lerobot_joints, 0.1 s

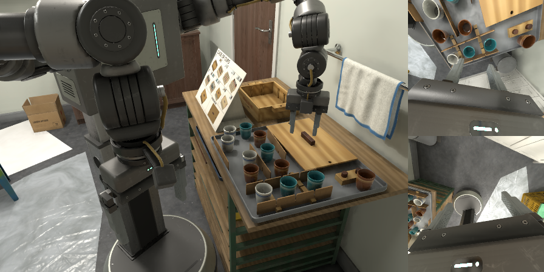R joints 112 34 -107 97 -84 17 151, 544 -275 358, 0 0 -100, 0 -100 0, 110. L joints 109 33 -126 104 -62 10 93, 523 281 246, 0 0 -100, 91 42 0, 53. Torso joints 815. Base. Camera 863 -449 718, -62 58 -53, 71 70 -7
{"right_j1.pos": 112.1, "right_j2.pos": 34.2, "right_j3.pos": -106.9, "right_j4.pos": 97.0, "right_j5.pos": -83.7, "right_j6.pos": 17.5, "right_j7.pos": 151.1, "right_grip.pos": 100, "left_j1.pos": 109.5, "left_j2.pos": 33.1, "left_j3.pos": -126.1, "left_j4.pos": 103.6, "left_j5.pos": -62.2, "left_j6.pos": 10.3, "left_j7.pos": 92.7, "left_grip.pos": 48, "t1.pos": 814.8, "forward.pos": 0.0, "left.pos": 0.0, "turn_left.pos": 0.0}

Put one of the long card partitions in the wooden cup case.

{"right_j1.pos": 112.3, "right_j2.pos": 34.1, "right_j3.pos": -106.9, "right_j4.pos": 96.9, "right_j5.pos": -83.9, "right_j6.pos": 17.7, "right_j7.pos": 151.1, "right_grip.pos": 100, "left_j1.pos": 106.3, "left_j2.pos": 34.5, "left_j3.pos": -124.9, "left_j4.pos": 103.6, "left_j5.pos": -62.0, "left_j6.pos": 7.1, "left_j7.pos": 83.2, "left_grip.pos": 44, "t1.pos": 813.0, "forward.pos": 0.0, "left.pos": 0.0, "turn_left.pos": 0.0}
